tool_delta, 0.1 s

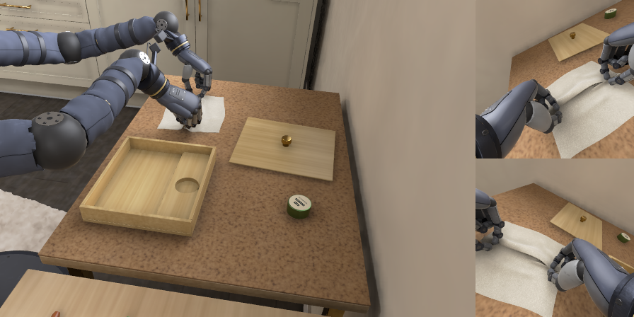R -107 546 866, 3 96 27, 99 0 -10, 0, tips 17 37 121, 17 52 120, 6 44 71, -10 40 63, -21 39 57. L -98 545 1012, -4 96 -27, -99 0 17, 0, tips 16 -35 121, 18 -52 121, 7 -44 71, -9 -40 62, -21 -39 56. Base. Camera 557, 3 61 80, 100 -5 0

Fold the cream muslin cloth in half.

R500501501500500500533t496475505i498527506m500500503r500500503l500500503 L499500501500500500529t499519503i497474504m500500504r500500503l500500502 B500500500
